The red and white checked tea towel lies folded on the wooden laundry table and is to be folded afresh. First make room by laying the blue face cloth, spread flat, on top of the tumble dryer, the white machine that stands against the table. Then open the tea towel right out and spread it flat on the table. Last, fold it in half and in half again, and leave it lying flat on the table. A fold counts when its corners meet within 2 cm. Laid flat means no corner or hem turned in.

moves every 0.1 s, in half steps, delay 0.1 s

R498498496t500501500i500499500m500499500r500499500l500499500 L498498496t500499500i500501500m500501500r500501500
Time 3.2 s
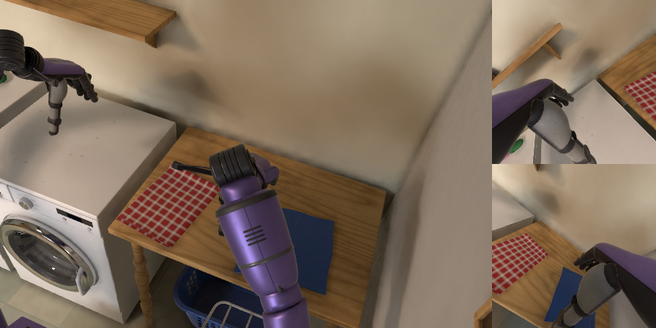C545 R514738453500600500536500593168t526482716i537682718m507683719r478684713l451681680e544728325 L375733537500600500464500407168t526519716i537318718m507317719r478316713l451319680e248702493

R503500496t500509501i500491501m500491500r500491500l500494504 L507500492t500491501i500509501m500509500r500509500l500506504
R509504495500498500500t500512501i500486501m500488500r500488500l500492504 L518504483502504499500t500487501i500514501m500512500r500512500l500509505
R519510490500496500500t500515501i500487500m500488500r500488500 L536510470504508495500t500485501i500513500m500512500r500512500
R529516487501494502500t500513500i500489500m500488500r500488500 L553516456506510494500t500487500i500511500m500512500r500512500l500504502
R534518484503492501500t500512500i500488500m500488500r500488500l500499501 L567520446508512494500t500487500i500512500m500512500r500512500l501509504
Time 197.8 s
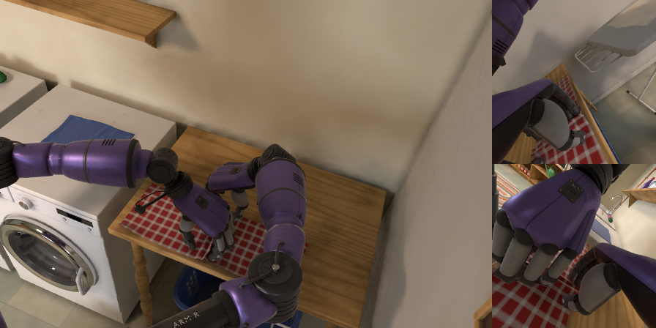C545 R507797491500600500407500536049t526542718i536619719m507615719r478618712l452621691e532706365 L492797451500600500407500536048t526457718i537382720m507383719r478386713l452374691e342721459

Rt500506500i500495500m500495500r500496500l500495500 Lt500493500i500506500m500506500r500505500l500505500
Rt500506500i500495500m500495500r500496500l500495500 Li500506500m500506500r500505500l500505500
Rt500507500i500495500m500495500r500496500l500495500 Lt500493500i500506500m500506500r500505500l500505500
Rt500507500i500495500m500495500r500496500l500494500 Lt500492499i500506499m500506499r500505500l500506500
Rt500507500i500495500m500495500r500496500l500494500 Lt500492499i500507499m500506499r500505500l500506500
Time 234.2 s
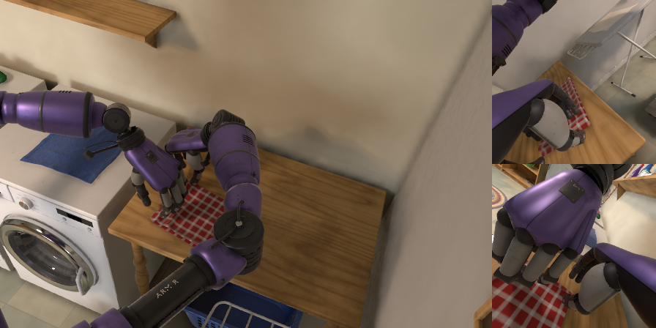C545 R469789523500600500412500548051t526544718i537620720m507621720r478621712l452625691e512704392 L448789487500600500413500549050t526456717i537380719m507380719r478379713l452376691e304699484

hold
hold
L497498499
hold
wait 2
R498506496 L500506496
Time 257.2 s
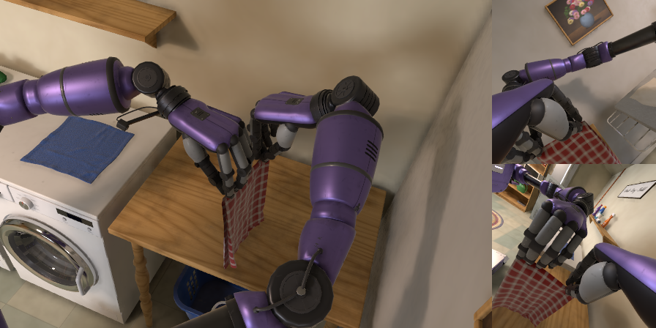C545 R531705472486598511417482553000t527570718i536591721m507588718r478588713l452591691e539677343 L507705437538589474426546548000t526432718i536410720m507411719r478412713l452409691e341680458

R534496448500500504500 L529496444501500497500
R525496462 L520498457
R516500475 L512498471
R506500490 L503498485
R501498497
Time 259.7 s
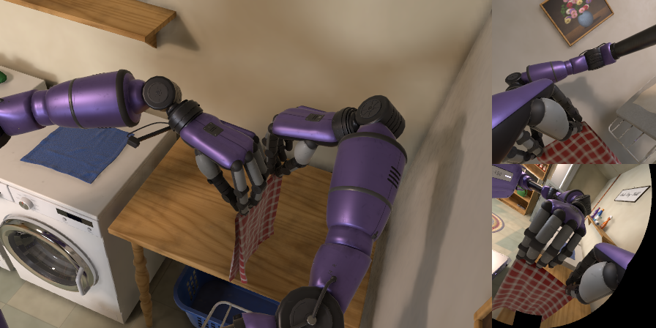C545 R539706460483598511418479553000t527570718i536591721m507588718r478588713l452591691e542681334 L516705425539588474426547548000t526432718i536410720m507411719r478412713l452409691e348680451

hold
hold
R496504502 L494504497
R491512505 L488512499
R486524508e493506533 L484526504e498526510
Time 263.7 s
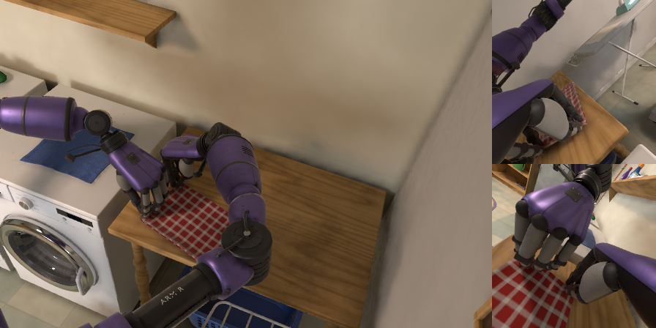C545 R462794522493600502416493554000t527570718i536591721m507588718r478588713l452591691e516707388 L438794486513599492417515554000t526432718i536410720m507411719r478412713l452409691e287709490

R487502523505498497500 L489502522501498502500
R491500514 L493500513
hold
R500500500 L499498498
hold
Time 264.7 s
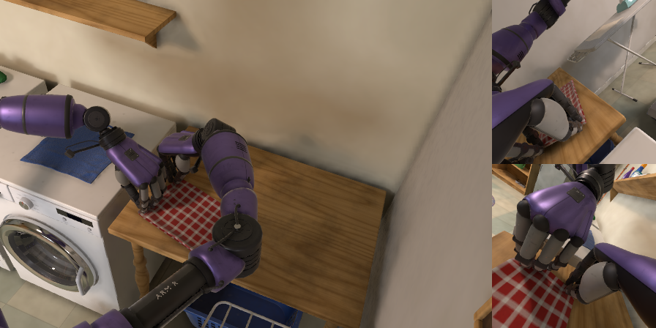C545 R459795528494600504415493553000t528570717i537592721m507589718r478589713l452593691e512708393 L436795492512599492416514553000t526432718i537410720m507411719r478411713l452407691e286711490

Rt499483501i499517501m500516501r500516500l500513500 Lt499517501i500482499m500485499r500484500l501491499
Ri500514500m500511501l500511500 Lm500488500l500489500
Ri500505499 Lt500504500i500496500
Rt500499500i500501499 Lm500497501r500498500
R498496496 L499496498
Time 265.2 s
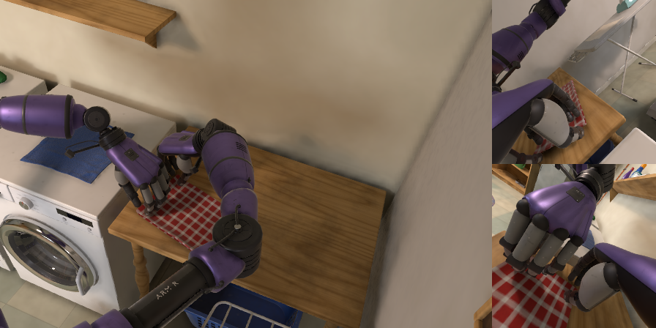C545 R459796528494600504415493553030t526553717i537610719m507609719r478611713l452613691e512708393 L436795492512599492416514553031t526447717i537389719m507390719r478390713l452387691e286711490

R498486496t500501500 L499486498
R499472498 L498472496
R499452498e475490525 L498452496e518488495
R500436496t500495500i500504500m500505500r500505500l500505500e476480524 L498438496t500505500i500495500m500495500r500495500l500495500e518478495
R510432488t500491500i500508500m500509500r500509500l500509500e482480517 L496432497501496502500t500508500i500492500m500492500r500491500l500491500e512474498
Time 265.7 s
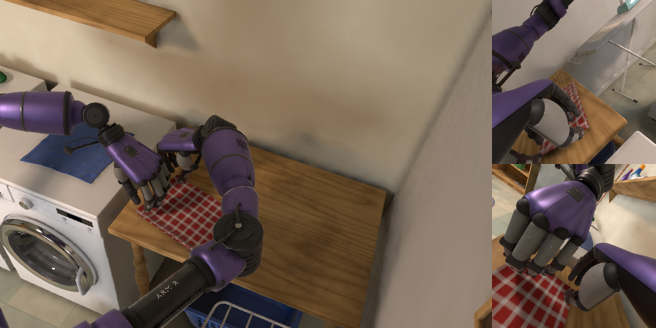C545 R459791528494600504415493553030t527554717i537610719m507610719r478611713l452614691e512706392 L436790492512599492416514553031t526447717i537390719m507390719r478389713l452385691e286707490

R521442480499502498500r500507500 L493438495502492504500l500493500e505470497
R540458465497504499500 L488450490503484505500
R557472449496502497500 L484460488501478506500
R568480441496502497500e522500473 L482464487501474506500
R573484436496504497500e524504473 L480464488504472507500
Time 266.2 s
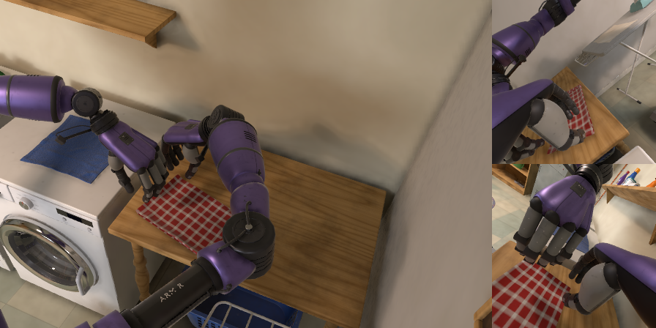C545 R467777521497600504416495554047t526545717i537618719m507619719r478619713l452623691e519697384 L433775490509599495410510542046t526454717i537382719m507382719r478380713l452377691e281692491

R574486436495502498500e521506471 L479466486504472507500
R576490435494502497500e516502475 L479468486504474507500
R574494438e516506478 L482470487504474507500
R569504434495502498500e515514476 L484476486502474508500e510446481
R569520429e515522474 L487490484501476506500e515452481
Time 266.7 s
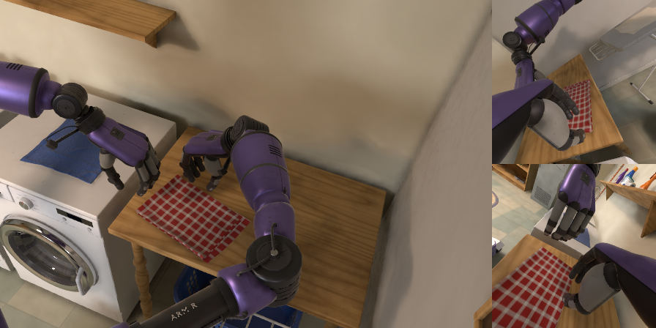C545 R487773504499600503418498557047t526545717i537618719m507619719r478619713l452623691e531694366 L428766488503600499401503514046t526454717i537382719m507382719r478380713l452377691e275668487

R566522433e515522474 L495488487501476502500e515454481
R562532429e514528475 L491496482501476502500
R561536431496500500500e512526476 L494498485503476501500
R559534432 L497498486503478501500e524480485
R553530438 L494498485501480502500e517504498
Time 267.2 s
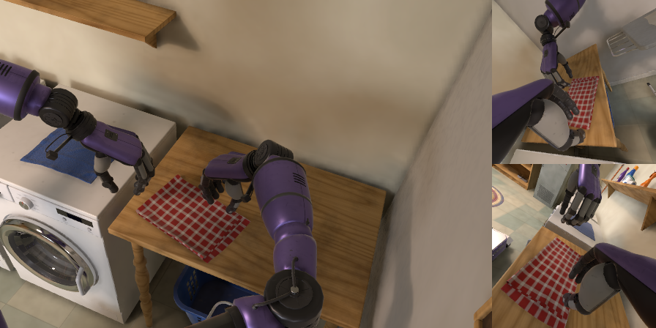C545 R505781485500600502418499558047t526545717i537618719m507619719r478619713l452623691e540698348 L425765485501600499401501488046t526454717i537382719m507382719r478380713l452377691e277647477

R537522455 L494498489501486502500e513516507
R523512472 L498498492503492501500e511526512
R511506487
L499500494501500502500
hold
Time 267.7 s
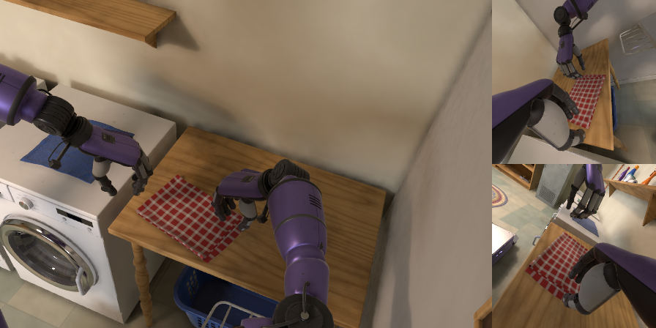C545 R515787474499600501418499558047t526545717i537618719m507619719r478619713l452623691e543701338 L424765483501600500403501476046t526454717i537382719m507382719r478380713l452377691e278642475

hold
L498498496
R500498496
R496502497
R492508502
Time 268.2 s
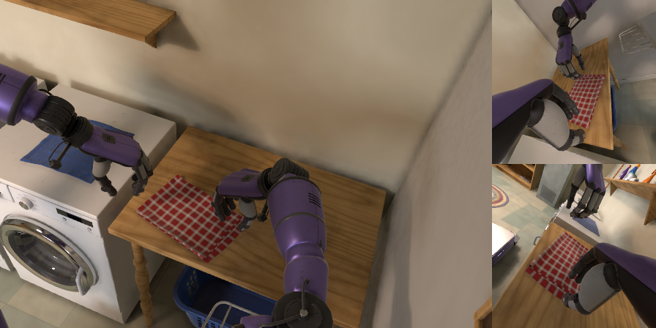C545 R515787475500600500418500557047t526545717i537618719m507619719r478619713l452623691e543701339 L424765483500600500403500476046t526454717i537382719m507382719r478380713l452377691e278642475

R488516507501500502500
R484526508502500504500
R486528508
R491526505503500501500
R494518501
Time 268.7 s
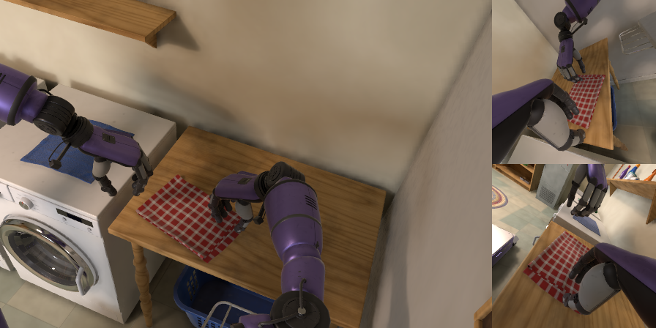C545 R512792477498600500418498557047t526545717i537618719m507619719r478619713l452623691e542704341 L425765483500600500403500476046t526454717i537382719m507382719r478380713l452377691e278642475

R496510497
R498504496
hold
R499498498
R499498498
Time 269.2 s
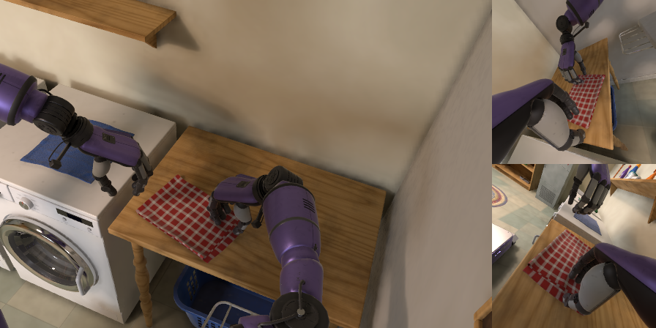C545 R511796477498600502418498557047t526545717i537618719m507619719r478619713l452623691e542706341 L424765483500600500403500476046t526454717i537382719m507382719r478380713l452377691e278642475

hold
R499502498
R499508498
R499510498
hold
hold
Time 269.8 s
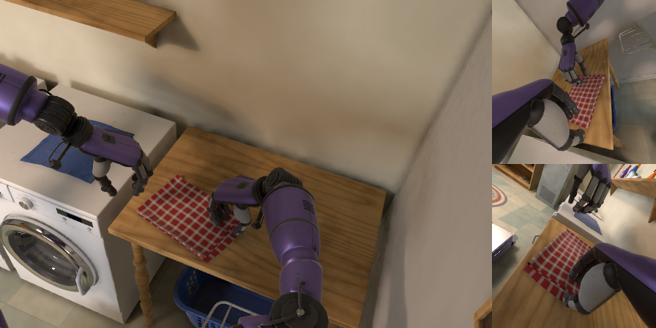C545 R511797477498600501418497557047t526545717i537618719m507619719r478619713l452623691e542707342 L424765483500600500403500476046t526454717i537382719m507382719r478380713l452377691e278642475

R503500494t500504500i500496500m500497500r500495500l500495500
R507500492t500512500i500489500m500489500r500487500l500488500e492502523
R509500491i500488500m500489500r500487500l500487500
R510500490t500510500i500488500m500488500r500494500l500494500
R510502488t500503500i500494500m500496500r500495500l500495500
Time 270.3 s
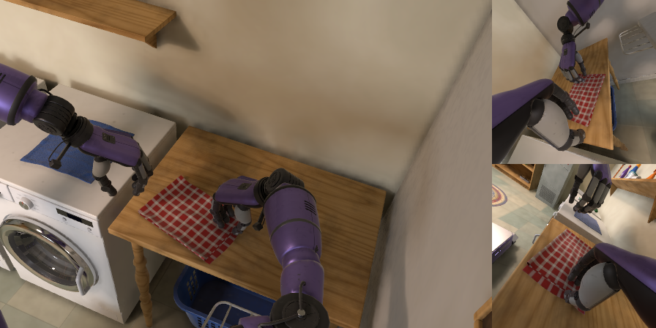C545 R513797476498600502418497557026t527556717i537608720m507608719r478606713l452610691e542705341 L424765483500600500403500476046t526454717i537382719m507382719r478380713l452377691e279642475

R510500490t500502500i500495499m500496500
R509502491t500503500
R507502492t500503499i500496499m500499500r500495500l500495500
R507500492t501511497i500492498m500497499l500495500
R507500492t501518494i499488496m500495498r500496500
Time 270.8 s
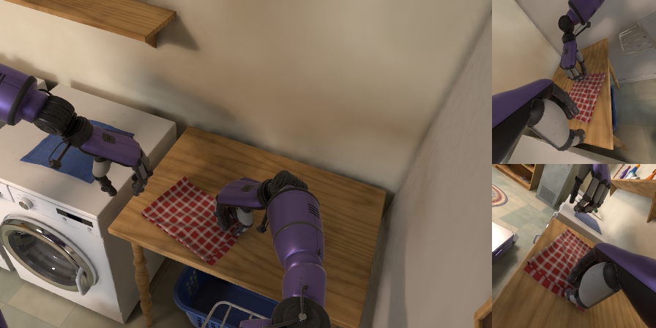C545 R515797475498600502418497557016t527561717i537603719m507603719r478601713l451604692e543706339 L424765483500600500403500476046t526454717i537382719m507382719r478380713l452377691e279642475

R505500493t501515495i499490497l501498500
Rt500507498i500496499
Rt500503499m501500500
Rt500501500r500499500l500499500
R501498497t500500501i500498500m500500501r500498500
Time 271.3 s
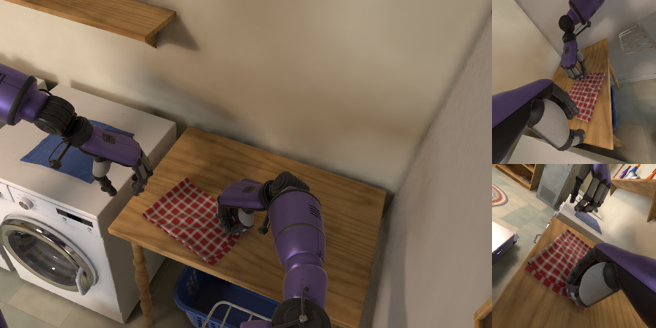C545 R516797474498600502418497557000t527571714i537596718m507599717r478598713l452601691e543706338 L424765483500600500403500476046t526454717i537382719m507382719r478380713l452377691e279642475

Rt500498501i500499500l500499500
Rt500497501l500499500
Rt500497501r500498500l500498500
Rt500496502i500501501
Rt500496502m500501501
R499494498t500497501
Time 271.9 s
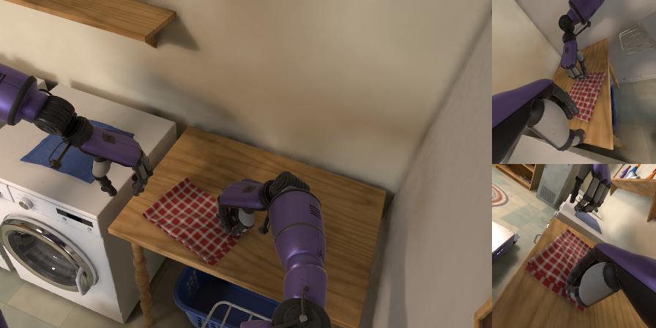C545 R516797474498600502418497557005t527566716i537596718m507599718r478595713l452599691e543706338 L424765483500600500403500476046t526454717i537382719m507382719r478380713l452377691e279642475

R499488498m500500501l500499500
R502476495500502500500t500496500i500504500m500503500r500504500l499503500
R504466491500504500500t500490501i500512501m500509500r500512500l500510500
R514460484499510498500t500486501i500516501m500514500r501516499l500518500
R525460475499518498500t500489500i500513500m500512500l499515500e502484492
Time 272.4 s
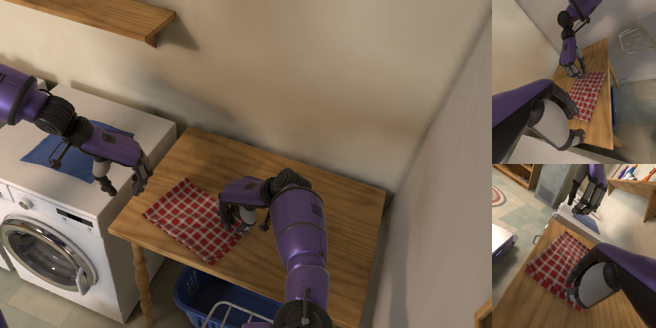C545 R517792473498600502420498559022t527558718i537605719m507606719r478603713l452605692e544705337 L424765483500600500403500476046t526454717i537382719m507382719r478380713l452377691e279642475

R535460468499524498500t500494500m500506500r500510500l500510499e506484477
R538462464499524498500e506488472
R530472471498520501500l501502500e502494487
R518480483498512501500
R507490492497504499500
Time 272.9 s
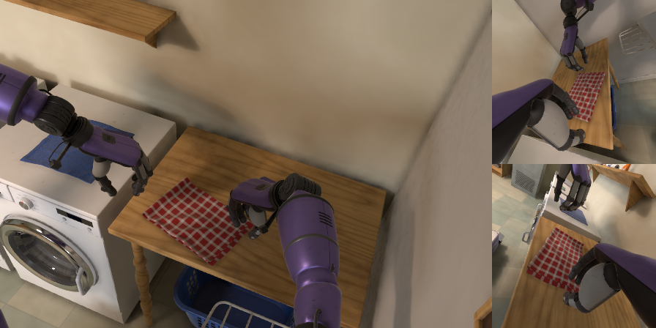C545 R526783466500600501434499575040t526549718i537615719m507615719r478616713l452619691e546699323 L425765483500600500403500476046t526454717i537382719m507382719r478380713l452377691e278643475

R500498496
hold
R499498498500500500500
hold
Rt500497500i500503500m500503500r500503500l500503500
R491502496500496500500t500496500i500504500m500504500r500504500l500504500
